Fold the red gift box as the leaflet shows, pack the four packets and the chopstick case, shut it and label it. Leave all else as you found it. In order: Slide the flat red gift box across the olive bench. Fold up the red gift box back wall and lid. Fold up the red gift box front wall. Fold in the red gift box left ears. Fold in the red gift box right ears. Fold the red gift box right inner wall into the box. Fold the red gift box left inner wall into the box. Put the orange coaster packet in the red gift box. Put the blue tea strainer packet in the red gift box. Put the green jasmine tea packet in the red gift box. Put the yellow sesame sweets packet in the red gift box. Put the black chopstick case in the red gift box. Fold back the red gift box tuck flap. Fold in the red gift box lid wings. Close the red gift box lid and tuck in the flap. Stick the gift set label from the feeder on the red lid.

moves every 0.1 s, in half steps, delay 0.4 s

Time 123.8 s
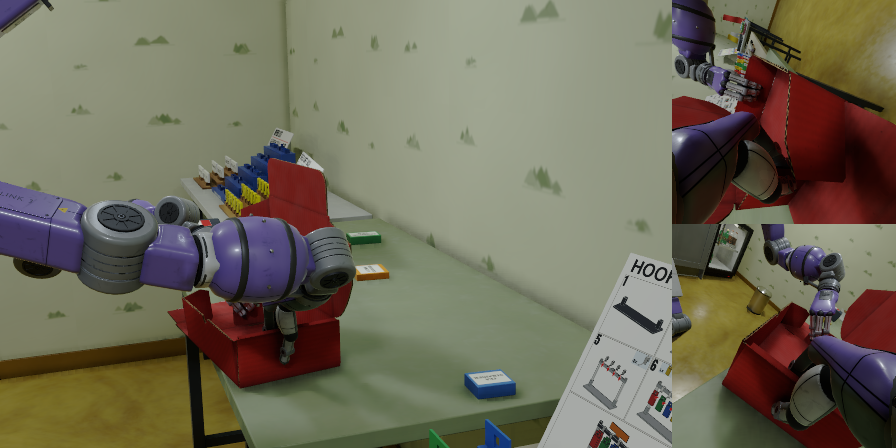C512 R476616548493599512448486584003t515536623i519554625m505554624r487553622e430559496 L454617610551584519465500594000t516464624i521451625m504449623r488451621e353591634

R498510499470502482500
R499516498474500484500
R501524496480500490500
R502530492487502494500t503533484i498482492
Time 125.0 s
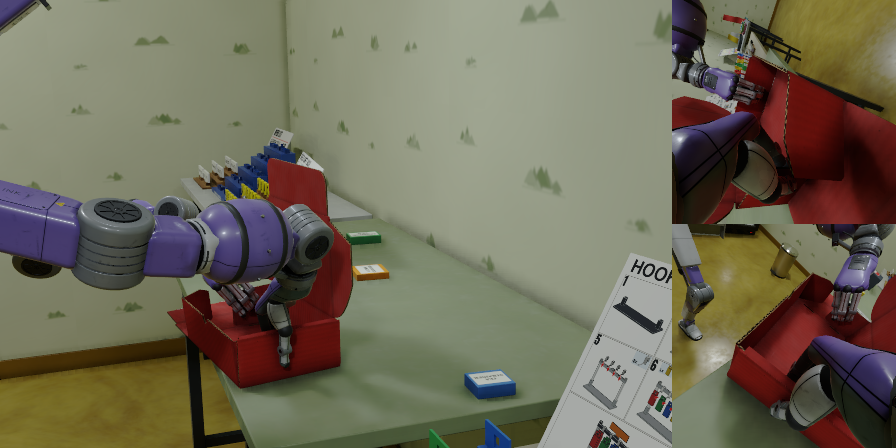C512 R476619549512598484448520583003t517534624i518552624m504552623r487550621e430557493 L454617610551584519465500594000t515464624i521451625m504449623r487450621e353591634

R506532487499502504500
R505522491502502507500
R504512493506502508500
R503504497510500509500
R502500499508500507500 L501502502
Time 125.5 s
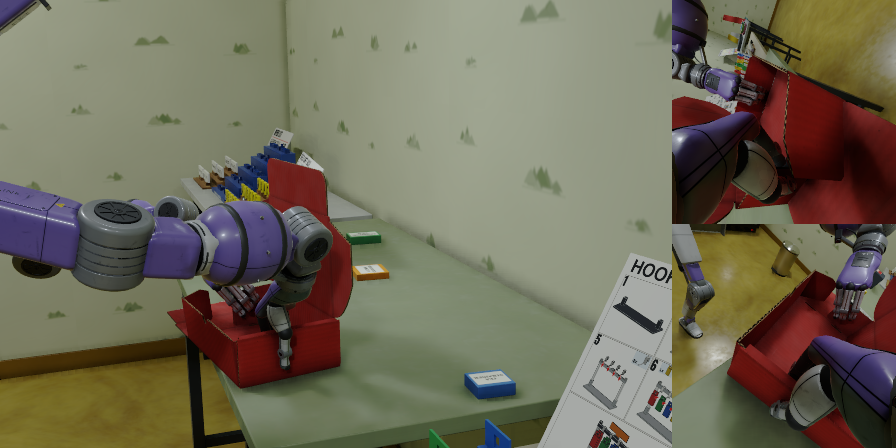C512 R476619549512598485448519583003t517534624i518553624m504552623r487550621e430558493 L454617610551584519465500594000t515463624i521451625m504448623r487450621e353591634

R502500499 L503498505
L503496505
Rt503533484i501481491 L503492503
R501504498498502499500 L503490503
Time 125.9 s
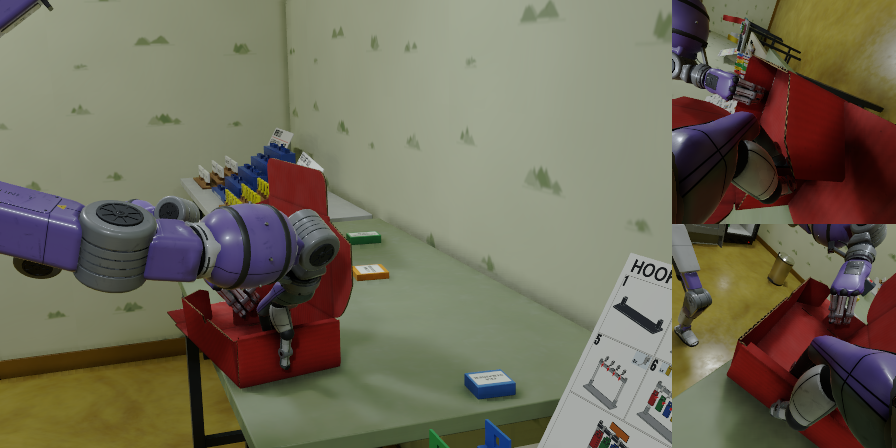C512 R476619549506599491447511584003t517535624i518553625m504552624r487551621e430558494 L454617610551584519465500594000t515463624i521450625m504449623r487451621e353591634

R501512498494502498500
R501518496493500496500
R500524494491500495500 Lt502485495m500502499
R500530492491502495500
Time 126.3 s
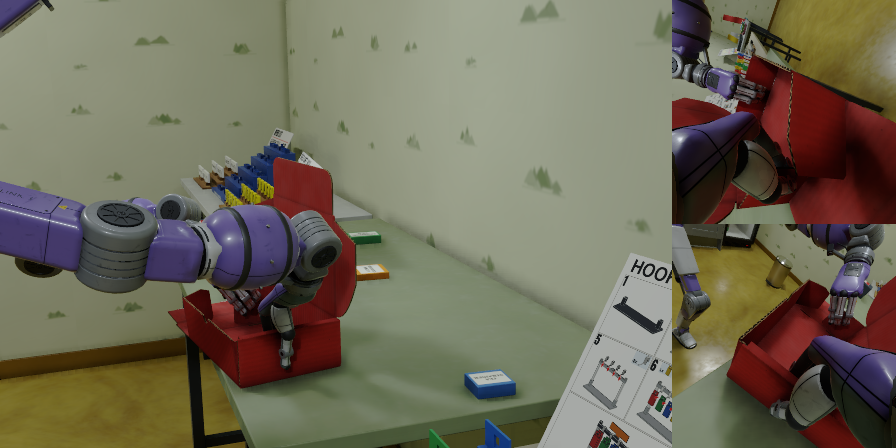C512 R477619549506599491447511584003t517535624i521553625m504552624r487551621e430558494 L455616611551584519465500594000t515463624i521450625m504448624r487450621e354591634

R501536490490502497500
R502538488490500497500
hold
R504536487496502501500
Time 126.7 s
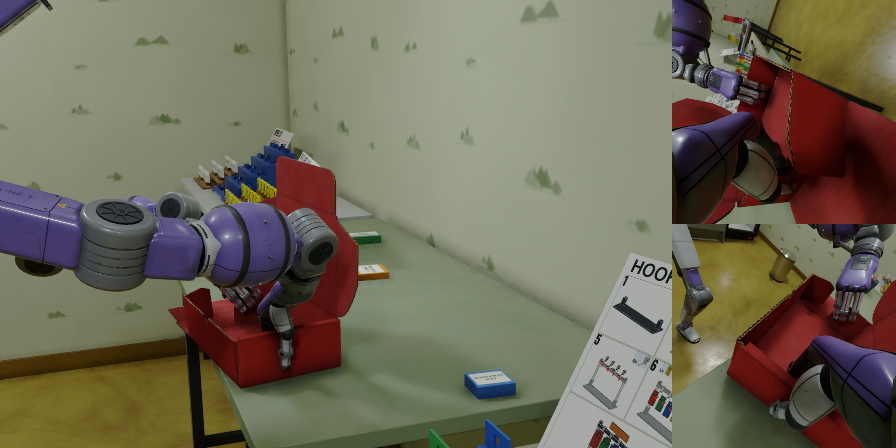C512 R477619549510599487448517584003t518534624i521553625m504552623r487550621e430558494 L455616611551584519465500594000t515463624i521451625m504448624r487449621e354590634

hold
hold
L502496499t501492498i499502500m500501500r501504498
L502492499t499500500i500499500m500501500r500501500
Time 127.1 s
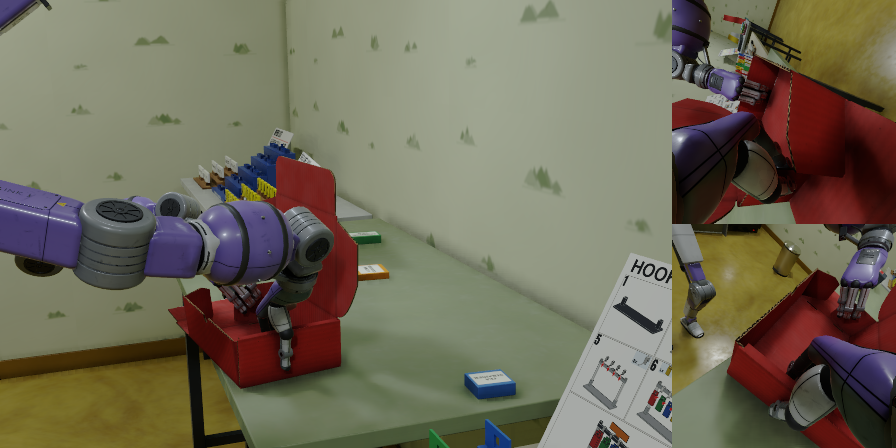C512 R477619549512598484448520583003t518534624i521552624m504551623r487549621e430557494 L454616611551584519465500594000t515464624i521451625m504449624r487449621e354590634

L502490501t500501500m500499500r500499500
L500484500t500501500i500499501m500498500r500499500
L496462499t501501500i500498501m500497500r500498499
L492438491t500502500i500497501m500496500r500497499
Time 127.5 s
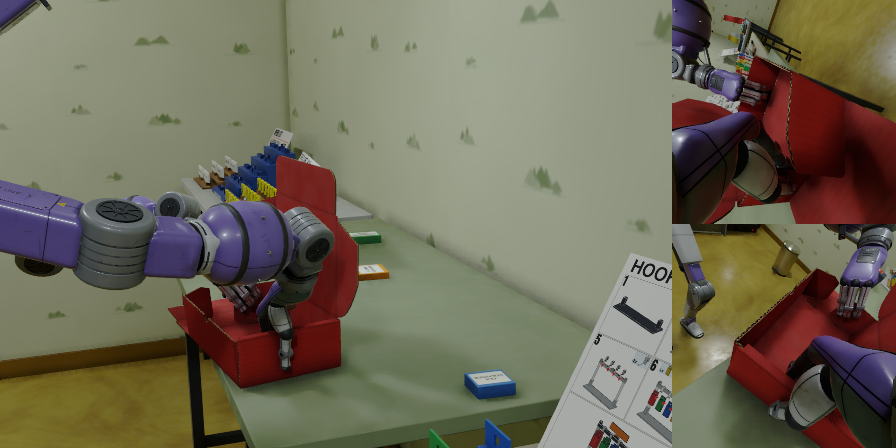C512 R477619549512598484448520583003t518533624i521552624m504551623r487549621e430557494 L454615611551584519465500594000t514464624i521450625m504448624r486448622e354590634

L493420475497500503500t501508500i500489501m500491501r500489500
L494414456496498505500t500511499i500484500m500488501r501490500
L496432425495496509500t500507500r501490500
L499460401493494510500t500501500r501494500
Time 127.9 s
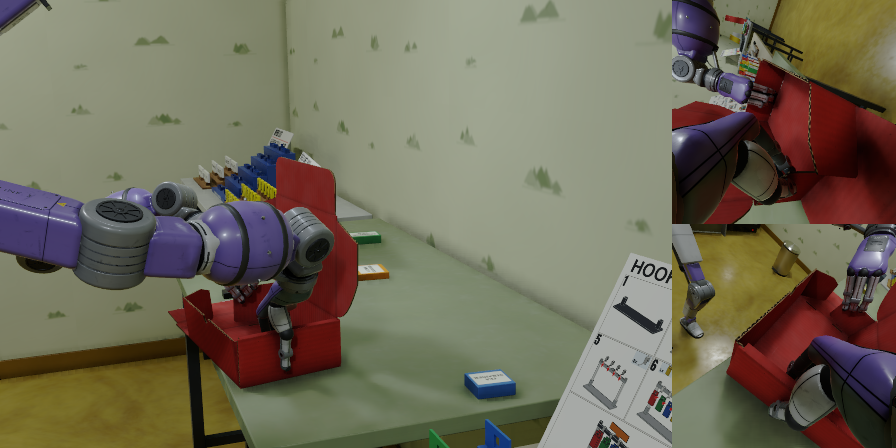C512 R477619549512598484448520583003t518533624i521552624m504551623r487549621e430557495 L453606610551584519465500594005t515467625i521448626m504445624r486446621e354588637

L500476389490494512500i500497498m500498500
L502482384490494512500
L504490390490494512500
L510500399493494510500e545510436
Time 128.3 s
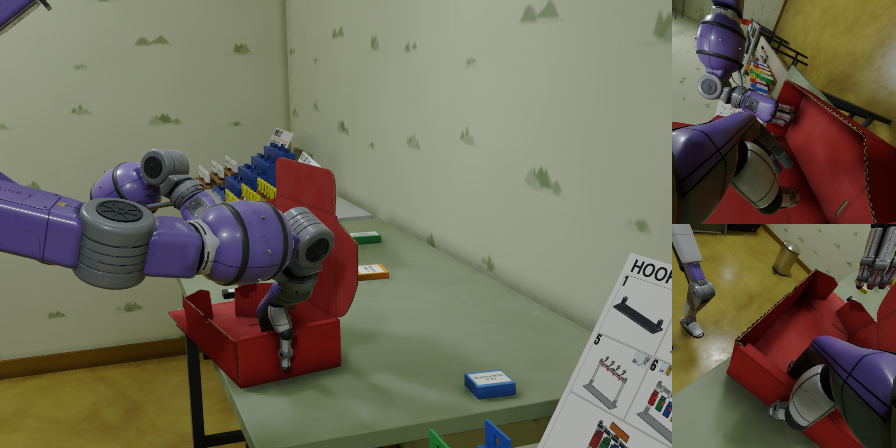C512 R477620549512598484448520583003t518534624i521552624m504551623r487549621e430557495 L451592596547587517462502592027t515476624i521433626m504434625r487434621e363586634

L519510403493496510500
L525516409493496510500e539496449
L529520413491496508500e540478472
L531524418491496508500e540466487
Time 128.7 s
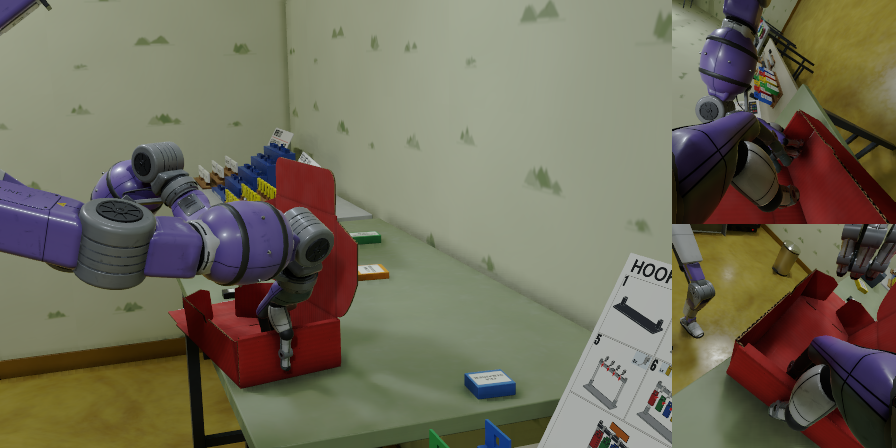C512 R477620549512598484448520583003t518533624i521552624m504551623r487549621e430557495 L450590572538591514457505590026t515474625i521433625m504433625r487433621e374587622

L531528438494498506500e532470491
L533532462497498503500e519486485
L532534476e510498482
L529532486
